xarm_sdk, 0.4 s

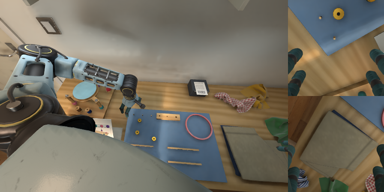R 378 -440 282, 0 0 -100, 50 87 0, 112, tips 19 -66 131, 19 66 131, -19 66 131, -19 -66 131. L 337 242 128, 0 7 -100, -99 15 1, 95, tips 18 56 131, 19 -55 131, -19 -55 131, -19 55 131. Base. Head 29 57. Camera 114 32 711, 47 26 -84, 48 -88 0
right.set_servo_cartesian([377.9, -440.3, 282.1, 179.7, 0.1, 150.2])
right.set_gripper_position(850)
right.move_thumb(18.6, -65.9, 131.1)
right.move_index(18.6, 65.7, 131.2)
right.move_middle(-18.6, 65.7, 131.2)
right.move_ring(-18.6, -65.7, 131.2)
left.set_servo_cartesian([336.5, 242.4, 128.1, 179.3, 4.2, -98.9])
left.set_gripper_position(720)
left.move_thumb(18.5, 55.6, 131.4)
left.move_index(18.6, -55.2, 131.3)
left.move_middle(-18.6, -55.2, 131.3)
left.move_ring(-18.6, 55.3, 131.2)
base.move(0.0, 0.0, 0.0)
head.move(28.6, 57.3)

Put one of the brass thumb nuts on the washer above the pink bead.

right.set_servo_cartesian([377.7, -440.0, 282.2, 179.7, 0.1, 150.2])
left.set_servo_cartesian([327.7, 211.4, 108.7, 179.5, 4.7, -80.3])
left.set_gripper_position(805)
left.move_thumb(18.5, 61.1, 131.3)
left.move_index(18.6, -60.9, 131.3)
left.move_middle(-18.6, -60.9, 131.2)
left.move_ring(-18.6, 61.0, 131.2)
head.move(28.6, 57.2)
